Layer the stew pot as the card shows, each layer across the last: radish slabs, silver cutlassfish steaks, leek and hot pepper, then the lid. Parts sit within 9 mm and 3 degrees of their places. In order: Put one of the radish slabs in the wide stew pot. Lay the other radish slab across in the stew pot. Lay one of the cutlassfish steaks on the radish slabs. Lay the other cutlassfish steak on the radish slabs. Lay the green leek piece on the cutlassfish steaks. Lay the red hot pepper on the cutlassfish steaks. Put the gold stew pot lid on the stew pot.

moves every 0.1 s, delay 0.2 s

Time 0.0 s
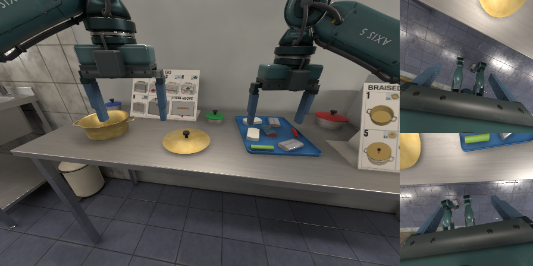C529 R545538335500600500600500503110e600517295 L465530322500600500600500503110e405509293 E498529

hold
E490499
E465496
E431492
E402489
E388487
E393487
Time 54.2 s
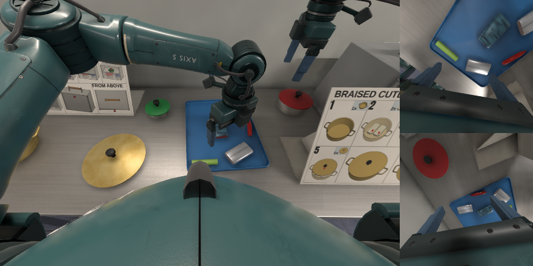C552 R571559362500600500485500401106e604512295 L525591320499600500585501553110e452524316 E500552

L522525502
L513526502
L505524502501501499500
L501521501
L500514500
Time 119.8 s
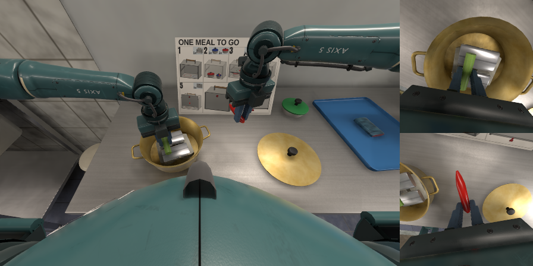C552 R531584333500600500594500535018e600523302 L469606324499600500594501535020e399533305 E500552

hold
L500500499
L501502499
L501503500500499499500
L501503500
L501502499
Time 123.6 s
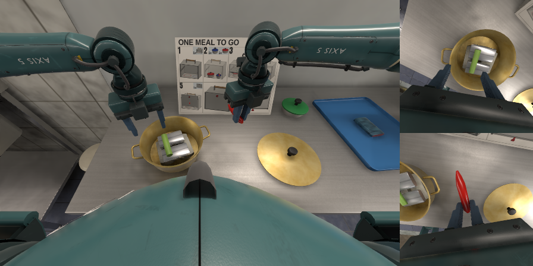C552 R529584332500600500594500535018e598523304 L458582320501600500593499536079e387524294 E500552

R478501495 L461493488
R474502494 L462494490
R472503492 L464496492
R469503491 L468496493
R467503492 L473496493
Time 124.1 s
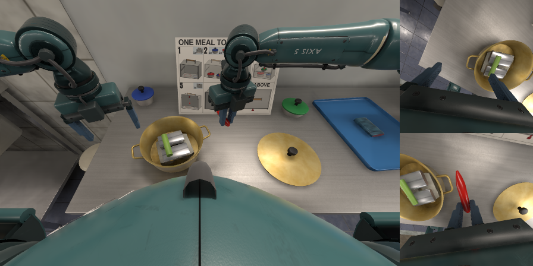C552 R514586329500600500594500535018e588523309 L435578314500600500593500536110e373527275 E500552

R466504492 L478497494
R466504491e469498509 L482498495
R466504492 L487498497
R467504493 L492499499500501500500
R468505494 L496499500
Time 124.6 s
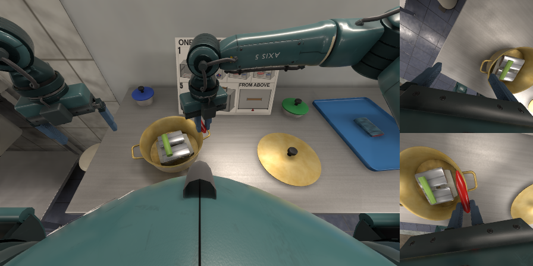C552 R496588324500600500594500535018e571523315 L425577311500600500594500535110e368530264 E500552

R470507494 L499500500
R477510495
R485514496
R493516498
R498515499
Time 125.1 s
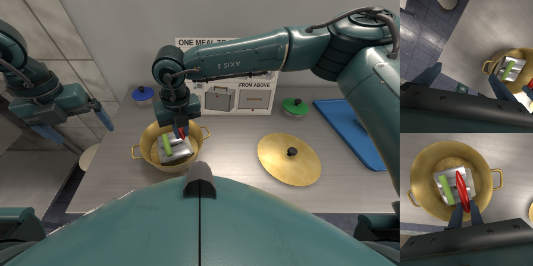C552 R483594322500600500594500535018e557526317 L424577311500600500594500535110e367530263 E500552

R499511500500499501500
R499507500
hold
hold
hold
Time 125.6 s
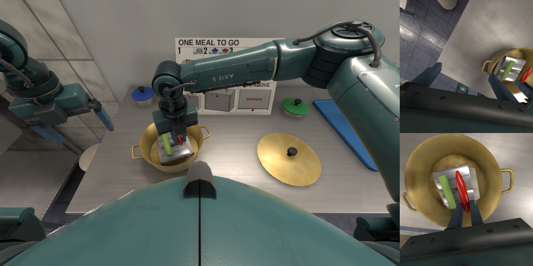C552 R483598322499600500593501536018e557529317 L424577311500600500594500535110e367530263 E500552

R501503500
R501507500500500499500
R500512499
R499515499
R499514500
R500510500
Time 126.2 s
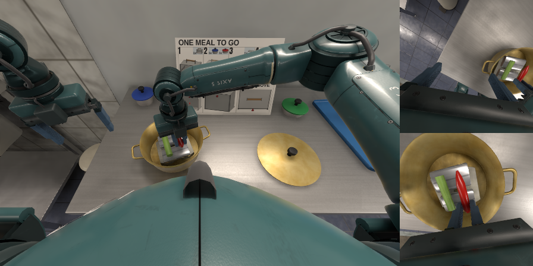C552 R483603321500600500593500536018e556532317 L424577311500600500594500535110e367530263 E500552

R500505500
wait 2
R500500500
R500501500
R500502500501501500500
R500502500
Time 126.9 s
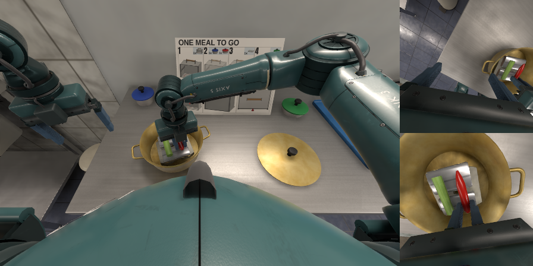C552 R483606321500600500594500535018e555534317 L424577311500600500594500535110e367530263 E500552

R500502500
R500502500
hold
R500501500
R500501500
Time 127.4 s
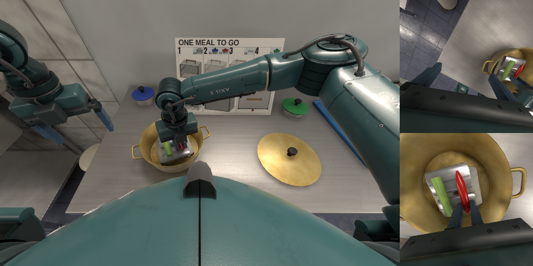C552 R483607321500600501594500535018e555534317 L424577311500600500594500535110e367530263 E500552

R500501500
R500501500
R501502500
hold
R500501501
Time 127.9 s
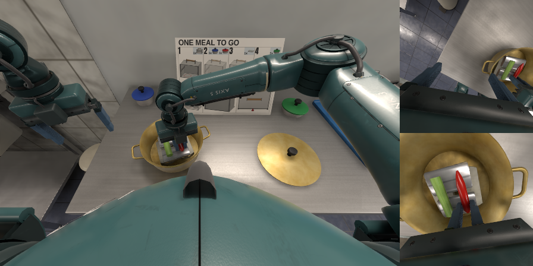C552 R483607321500600501594500535018e555534317 L424577311500600500594500535110e367530263 E500552

R499501500
hold
R500501500
R500502500
R500502500
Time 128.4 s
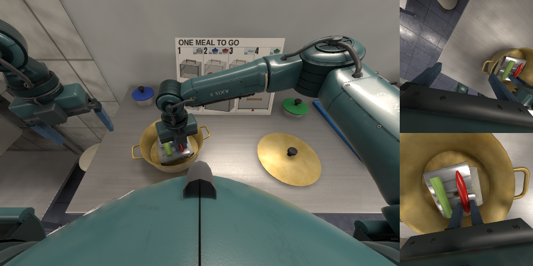C552 R482608321500600501594500535018e555535317 L424577311500600500594500535110e367530263 E500552

R500500500
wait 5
R500500500500500500514
R500500500500500500510
hold
hold
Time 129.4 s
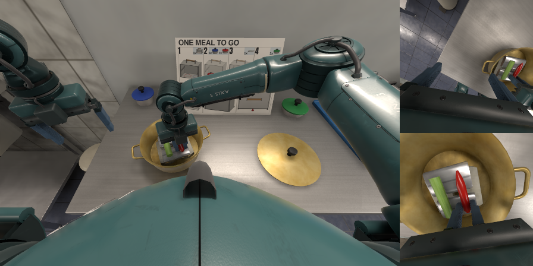C552 R482608321500600501594500535028e555535317 L424577311500600500594500535110e367530263 E500552

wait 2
R501498500
R501496500
R500492500
R500488500
R499483500
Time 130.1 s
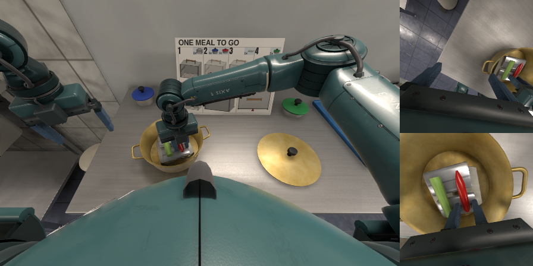C552 R483606321500600501594500535028e555534317 L424577311500600500594500535110e367530263 E500552

R499480500500500500529
R500476500
R502473500
R508472500
R514473500
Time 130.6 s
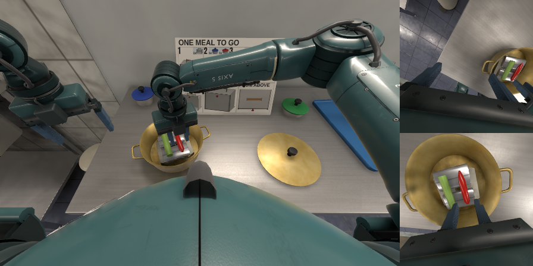C552 R483593321500600501594500535050e557528317 L424577311500600500594500535110e367530263 E500552

R525479500499500500500
R535487499
R542495498
R546500498
R548502499e545500486
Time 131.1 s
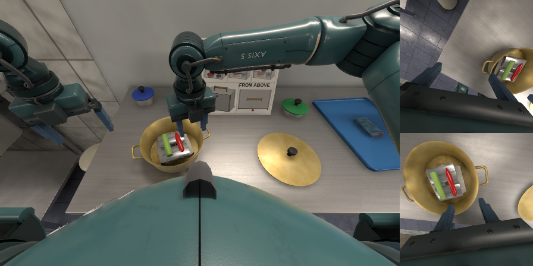C552 R498585321500600500594500535057e573523314 L424577311500600500594500535110e367530263 E500552

R549502499e545499482
R549501498e544501479
R550500498e545504475
R551500499e544504471
R551501499e541505468
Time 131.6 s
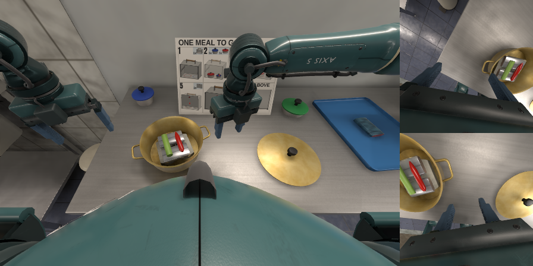C552 R528585320499600500594501535057e599524303 L424577311500600500594500535110e367530263 E500552

R549502499e538506466
R548502498e533507465
R546502498e530506464
R546503498
R544502499
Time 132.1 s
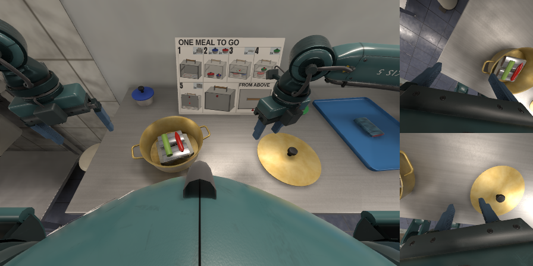C552 R553586319499600500594501535057e619527284 L424577311500600500594500535110e367530263 E500552

R541501499
R536503499
R532508499
R524515499500499499500
R516520500
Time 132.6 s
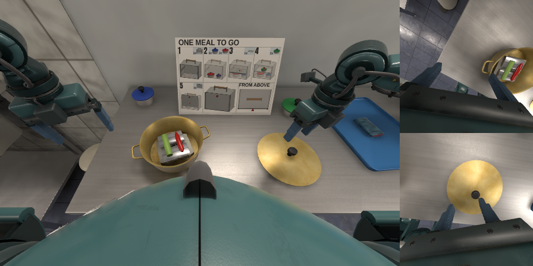C552 R574588318500600500594500535057e629532266 L424577311500600500594500535110e367530263 E500552

R508521500500500500500
R503521500
R500517500
R500513500
R500509500
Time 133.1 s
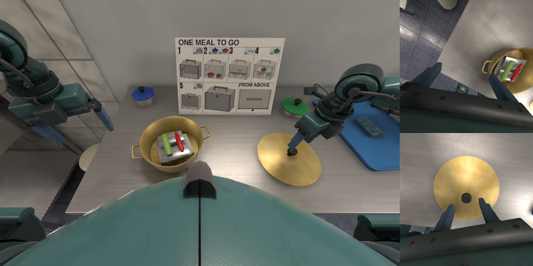C552 R579599318500600500593500535057e630535263 L424577311500600500594500535110e367530263 E500552

R500506500
R500503500
hold
hold
R500502500
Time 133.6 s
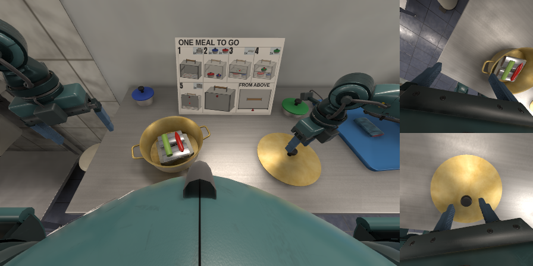C552 R579602318500600500594500535057e630536264 L424577311500600500594500535110e367530263 E500552

R500506500
R500511500
R500514499
R501516498
R501516498
R501512499
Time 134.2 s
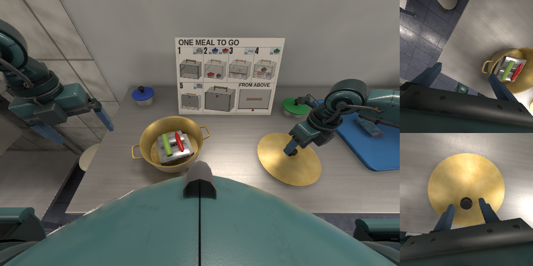C552 R579607318500600500593500535057e629537264 L424577311500600500594500535110e367530263 E500552

R500507500
R500504500e500498503
R500501500499500500500
hold
R500500500500500500500
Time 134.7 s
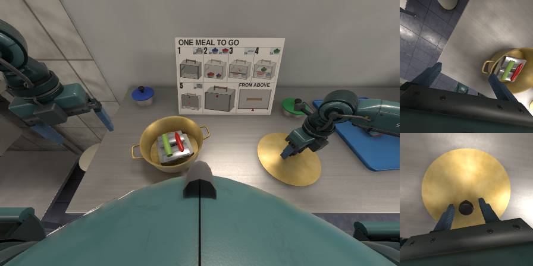C552 R579612317500600500594500535057e629537265 L424577311500600500594500535110e367530263 E500552

R500500500500500500491
hold
R500500500500500500491
R500500500500500500491
R500500499500500500491
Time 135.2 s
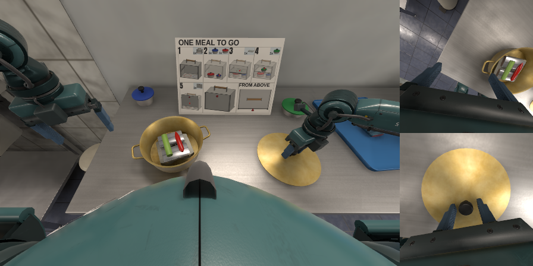C552 R579612317500600499594501535044e629538265 L424577311500600500594500535110e367530263 E500552

R500500500500500500491
R500500500500500500491
R500500500500500500491
hold
R500500500500500500492
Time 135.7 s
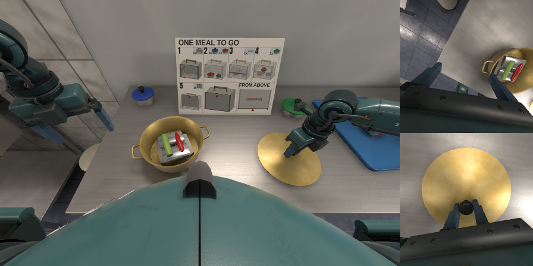C552 R579612317500600499594501535029e629538265 L424577311500600500594500535110e367530263 E500552

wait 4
R500499500
R500497500
R500493500
R500490500
R499487500
R500484499
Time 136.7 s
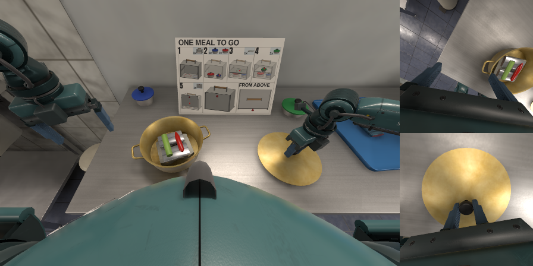C552 R579610317500600499594501535029e629537265 L424577311500600500594500535110e367530263 E500552

R500480500
R500478500
R500475501
R499473500
R495471501
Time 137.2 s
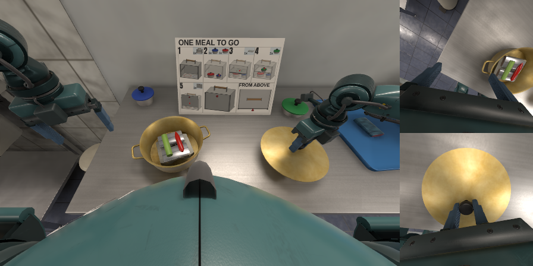C552 R579598317500600499594501535029e630535263 L424577311500600500594500535110e367530263 E500552

R489471502
R479476503
R471483503e490486523
R464491504e486488530
R460497505e482491534
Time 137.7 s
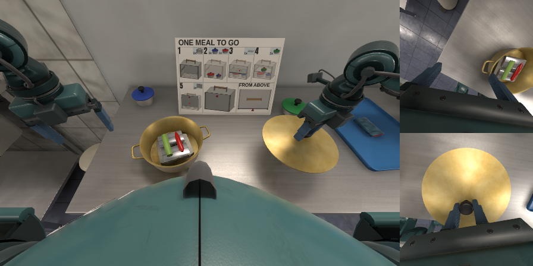C552 R570585318500600499594501535029e627530269 L424576311500600500594500535110e367530263 E500552

R457499504500500500500e480492535
R456498503e476491535
R456498503e473491534
R456499503e470492533
R455499503
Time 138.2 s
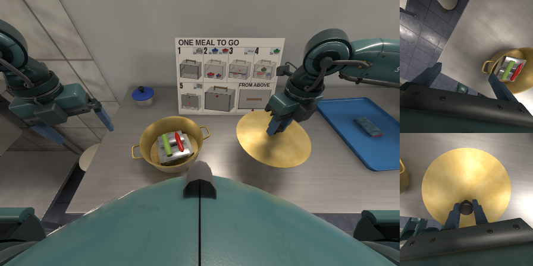C552 R547584320501600499594500535029e615525289 L424577311500600500594500535110e367530263 E500552

R454499503
R454498503
R455497503
R456498503
R457499502e460494518
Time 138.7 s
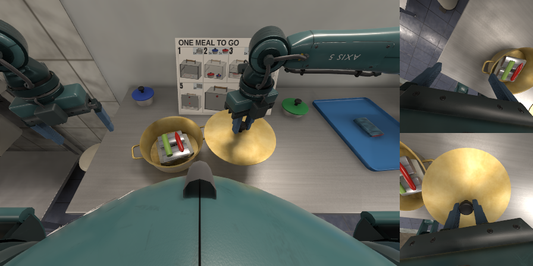C552 R522583322501600499594500535029e594523306 L424577311500600500594500535110e367530263 E500552

R458499502
R459499502
R461499503
R464499503
R466499503
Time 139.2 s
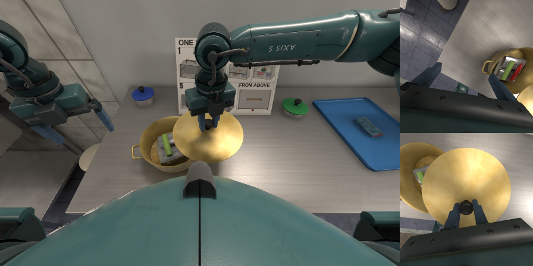C552 R501582323500600499594500535029e572521314 L424577311500600500594500535110e367530263 E500552

R468499503
R470499503501500500500
R472501503
R475504502
R480508501
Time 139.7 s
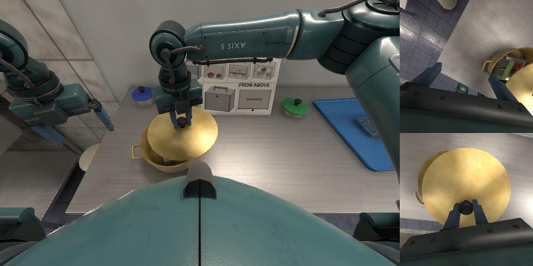C552 R483582325501600499594499535029e555522316 L424577311500600500594500535110e367530263 E500552

R487512501
R494514500
R498513500
R500510500
R501507500
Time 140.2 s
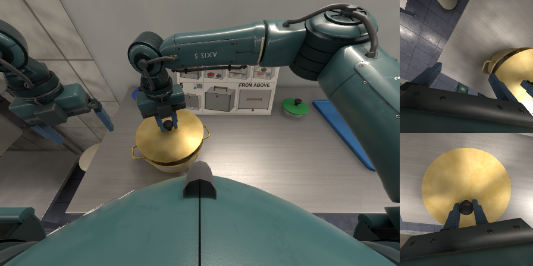C552 R475589326501600500594500535029e548526316 L424577311500600500594500535110e367530263 E500552

R501504500
R500502500
hold
hold
hold
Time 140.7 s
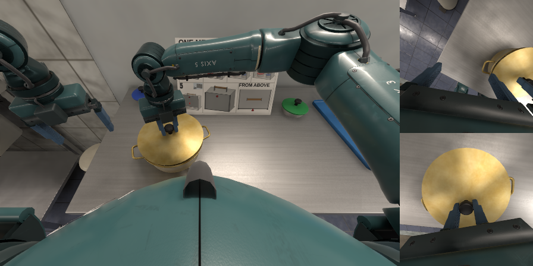C552 R475591326500600500594500535029e549527316 L424577311500600500594500535110e367530263 E500552

R500500499
R500502499
R500504499500500501500
R500504499
R500503499
R500502500
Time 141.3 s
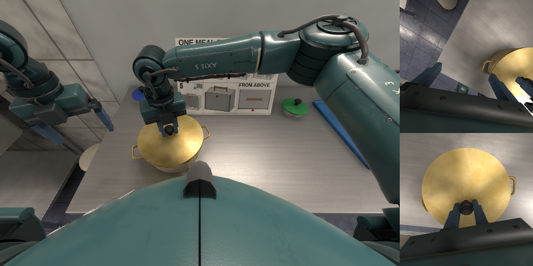C552 R475592325500600500594500535029e549528316 L424577311500600500594500535110e367530263 E500552

R500501500
R500501500
R500501499
R500501499
R500502500
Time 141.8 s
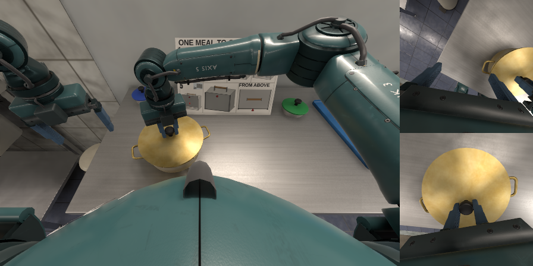C552 R475593325500600500594500535029e549528317 L424577311500600500594500535110e367530263 E500552

hold
R500501500
R500502500
R500502500
R500502500
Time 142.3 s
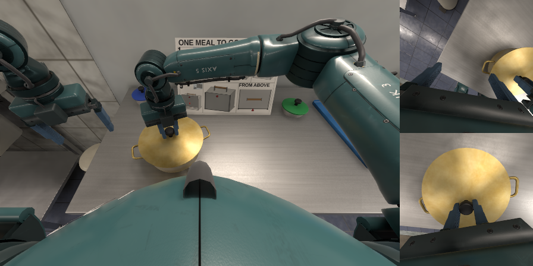C552 R475595325500600500594501535029e549529317 L424577311500600500594500535110e367530263 E500552

hold
R499501500
R499502500
R500500500
hold
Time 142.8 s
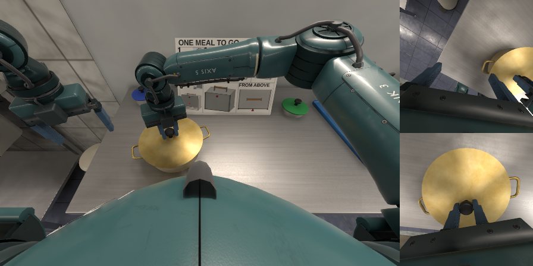C552 R475595325500600500594501535029e549529317 L424577311500600500594500535110e367530263 E500552

hold
hold
hold
hold
R500500500500500500521
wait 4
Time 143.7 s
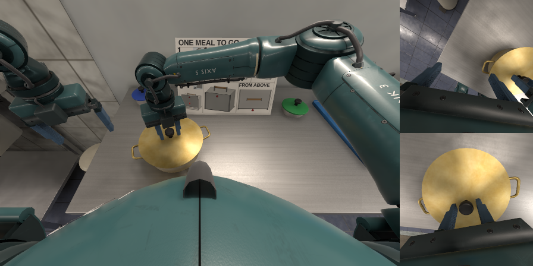C552 R475595325500600500594501535050e549529317 L424577311500600500594500535110e367530263 E500552

hold
R500497500500500500540
R500494500500500500540
R500488499500500500540
R500482499500500500540
R500476500500500500540
R501471500
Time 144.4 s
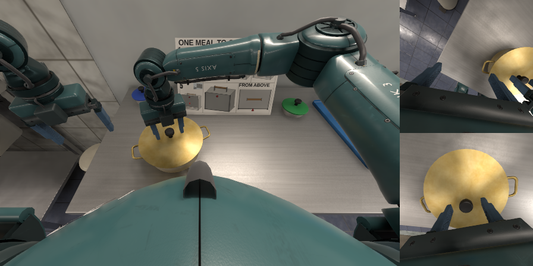C552 R475590325499600500594501535079e549527316 L424577311500600500594500535110e367530263 E500552

R506467501
R513465501
R525471501
R536479502
R544486503
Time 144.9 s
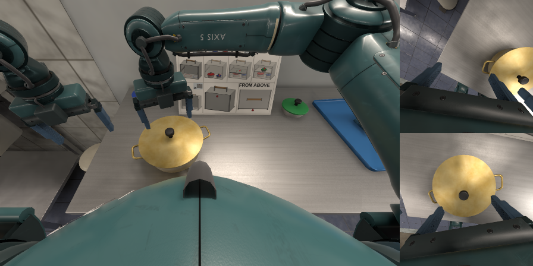C552 R479574325499600500594501535110e556518315 L424577311500600500594500535110e367530263 E500552

R546492503
R546494502
R545494502e541496488
R543494502
R540495502
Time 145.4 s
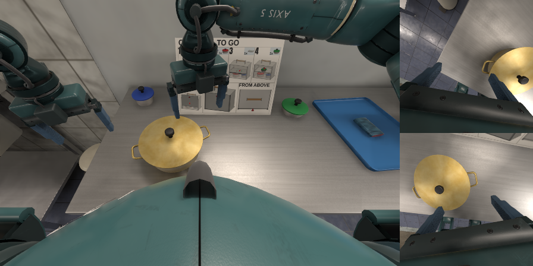C552 R503568326499600500594501535110e579517311 L424577311500600500594500535110e367530263 E500552

R536496501
R532496501
R527496501
R521497500
R514498500
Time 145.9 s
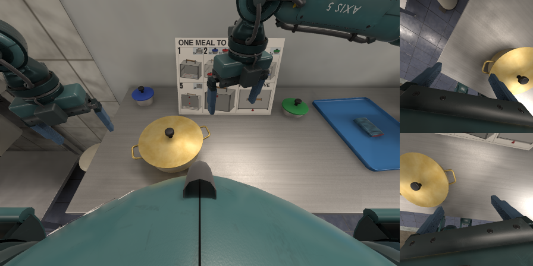C552 R525565327499600500594501535110e596518303 L424577311500600500594500535110e367530263 E500552

R508499500
R504499500500500499500
hold
hold
hold
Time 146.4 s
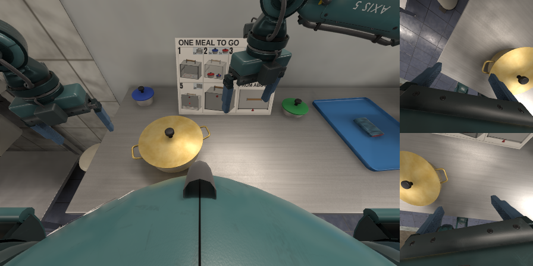C552 R529564327500600500594500535110e599518301 L424577311500600500594500535110e367530263 E500552

hold
hold
hold
hold
hold
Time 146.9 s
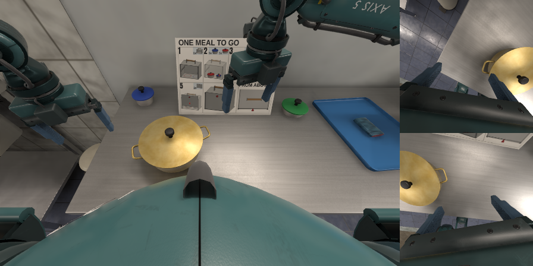C552 R529564327500600500594500535110e599518301 L424577311500600500594500535110e367530263 E500552

hold
hold
hold
hold
hold
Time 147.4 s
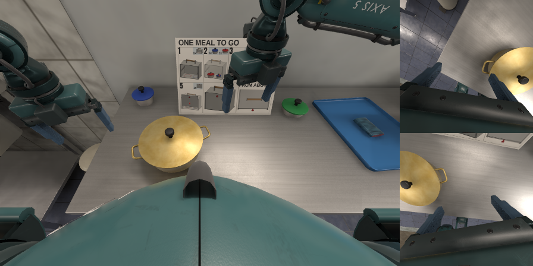C552 R529564327500600500594500535110e599518301 L424577311500600500594500535110e367530263 E500552

done
